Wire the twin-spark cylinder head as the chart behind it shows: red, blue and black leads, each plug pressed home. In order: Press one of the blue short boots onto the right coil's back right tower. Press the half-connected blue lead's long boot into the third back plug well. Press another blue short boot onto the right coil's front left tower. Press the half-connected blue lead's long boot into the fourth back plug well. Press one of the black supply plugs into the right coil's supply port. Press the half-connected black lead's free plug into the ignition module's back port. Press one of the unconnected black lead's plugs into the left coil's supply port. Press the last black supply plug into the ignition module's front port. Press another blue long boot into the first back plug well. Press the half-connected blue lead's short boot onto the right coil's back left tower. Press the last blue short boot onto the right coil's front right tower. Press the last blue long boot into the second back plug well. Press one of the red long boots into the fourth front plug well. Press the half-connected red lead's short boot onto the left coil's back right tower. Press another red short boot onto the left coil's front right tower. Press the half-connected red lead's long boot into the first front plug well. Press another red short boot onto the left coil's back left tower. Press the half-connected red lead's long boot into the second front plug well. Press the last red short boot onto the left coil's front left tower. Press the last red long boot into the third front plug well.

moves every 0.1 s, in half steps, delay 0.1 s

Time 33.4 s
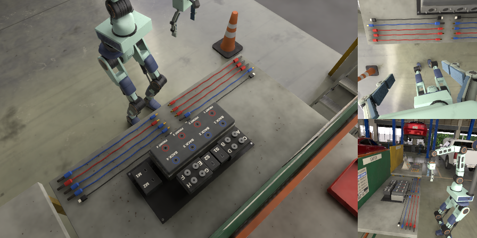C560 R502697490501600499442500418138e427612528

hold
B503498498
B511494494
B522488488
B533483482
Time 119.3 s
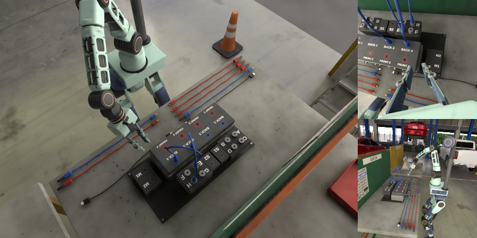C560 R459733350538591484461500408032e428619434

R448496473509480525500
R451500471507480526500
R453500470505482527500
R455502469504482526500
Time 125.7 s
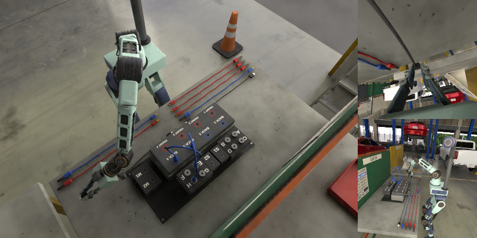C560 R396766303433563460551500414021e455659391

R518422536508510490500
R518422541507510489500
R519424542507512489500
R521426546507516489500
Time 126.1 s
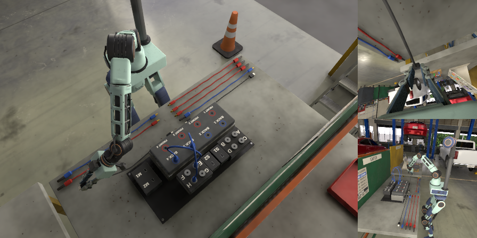C560 R400748311436569467546500411021e451644401

R522430547506516487500
R523432549506518487500
R525436551506520487500
R528438553506522487500
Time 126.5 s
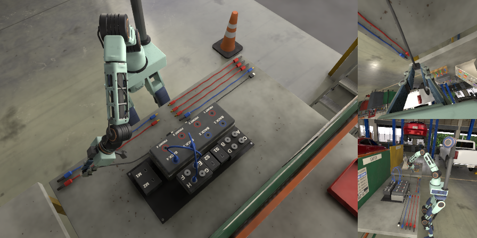C560 R404733321439576476536499407021e447632412

R529440557506522487500
R527440559504524488500
R526442561504526488500
R528444563503528486500
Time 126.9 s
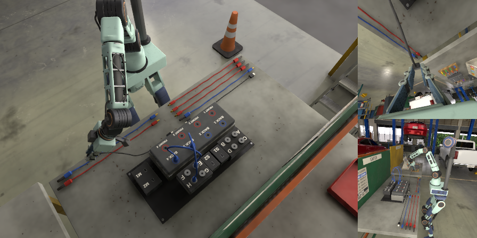C560 R410720334444582488520499402021e445625421

R528444563503530486500
R526448561504532488500
R530454559503534489500
R532456558500534488500
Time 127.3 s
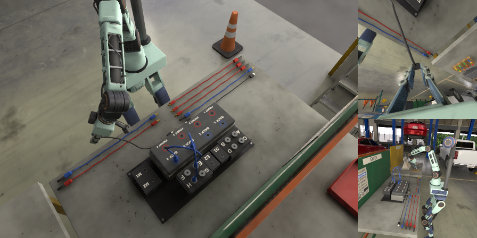C560 R416709346451587498502499400021e444620430

R534458559500534488500
R534462559501532490500
R534464554499532491500
R536464553497534492500
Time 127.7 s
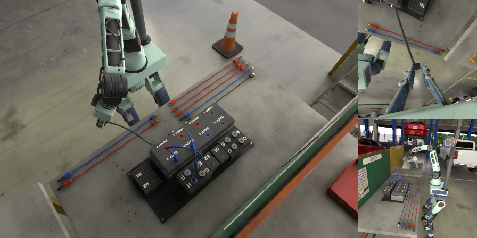C560 R424699361460591510475499403021e443617438

R536466550497534492500
R538470549499534491500
R538474549497534492500
R539476547497534492500
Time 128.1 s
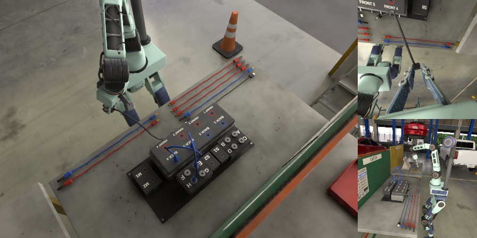C560 R432692373469594516452499412021e442614446

R540478546496534493500
R542480545496534493500
R544482543496532493500
R548484543497532495500
